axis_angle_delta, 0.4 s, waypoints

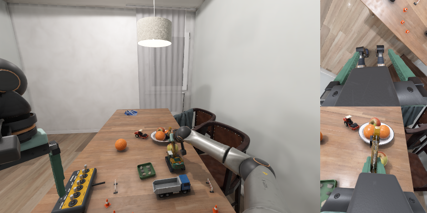R 509 -692 880, 64 -51 -57, -63 -78 0, 13. L 405 -71 1037, 0 0 -100, 0 -100 0, 80. Camera 99 -72 1273, 61 -75 -24, -78 -63 0

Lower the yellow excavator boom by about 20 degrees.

right position: 0.1 -0.1 -0.2; rotation: 0.84 0.49 -0.25 0.3; gripper: 0.0
